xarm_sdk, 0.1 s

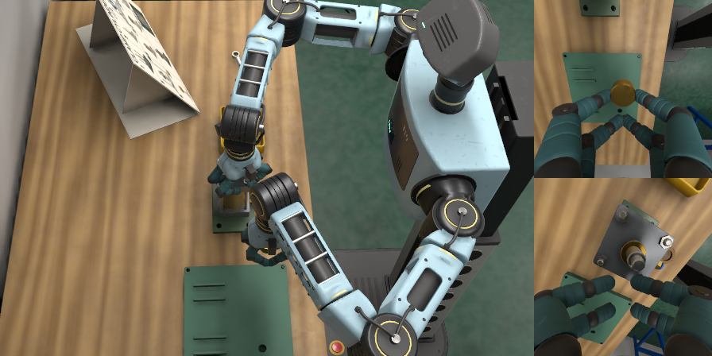R 446 17 163, 0 0 -100, -88 -48 0, 15, tips 19 -16 109, 19 15 109, -19 16 108, -19 -16 109. L 397 204 206, 0 0 -100, -100 0 0, 22, tips 19 19 130, 19 -19 130, -19 -5 129, -19 5 129. Base. Camera 497 816 1447, -7 -54 -84, -100 6 5
right.set_servo_cartesian([446.2, 17.1, 163.2, 179.8, 0.0, -61.4])
right.set_gripper_position(113)
right.move_thumb(18.6, -15.6, 109.0)
right.move_index(18.6, 15.5, 109.1)
right.move_middle(-18.6, 16.1, 108.4)
right.move_ring(-18.6, -16.5, 108.6)
left.set_servo_cartesian([397.5, 204.1, 205.7, 179.9, -0.2, -90.2])
left.set_gripper_position(165)
left.move_thumb(19.0, 18.8, 130.2)
left.move_index(18.6, -19.1, 130.4)
left.move_middle(-18.6, -4.7, 129.0)
left.move_ring(-18.6, 4.6, 129.3)
base.move(0.0, 0.0, 0.0)

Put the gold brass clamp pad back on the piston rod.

right.set_servo_cartesian([477.6, 18.8, 156.4, 179.9, -0.1, -75.5])
right.set_gripper_position(114)
right.move_thumb(18.6, -15.7, 108.8)
right.move_index(18.6, 15.4, 109.3)
right.move_middle(-18.6, 16.2, 108.9)
right.move_ring(-18.6, -16.3, 109.1)
left.set_servo_cartesian([398.2, 204.4, 205.5, 179.9, -0.3, -90.2])
left.set_gripper_position(54)
left.move_thumb(18.9, -6.7, 118.8)
left.move_index(16.6, 22.4, 102.7)
left.move_middle(-18.6, 29.0, 102.1)
left.move_ring(-18.6, -29.4, 101.4)
base.move(0.0, 0.1, 0.0)
